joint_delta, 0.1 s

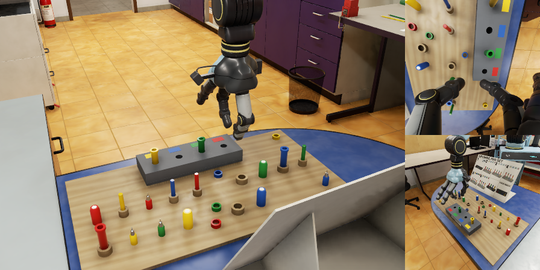R joints 28 41 -7 106 9 31 -3, 611 -370 125, 4 -3 -100, 79 -61 5, 32, tips 0 -29 176, 30 124 157, 0 26 178, -30 124 157. Torso joints 530. Camera 254 378 566, 44 -75 -49, -87 -49 -3

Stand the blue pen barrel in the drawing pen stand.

R533482504539498481469501t500501500i500500500m500500500r500499500
